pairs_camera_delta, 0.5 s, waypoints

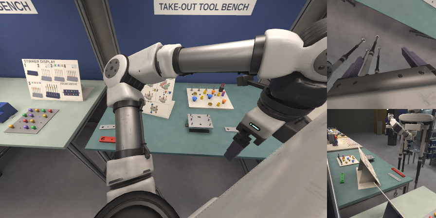R 206 86 308, 0 72 70, 86 -36 37, 110. Base. Camera 630, 0 -72 -70

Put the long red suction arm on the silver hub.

position x=-97 y=+5 z=+68 rotation rx=+0.3 ry=-10.8 rz=-9.9 grip=-51 | base forward=+0 left=+0 turn_left=+0.0
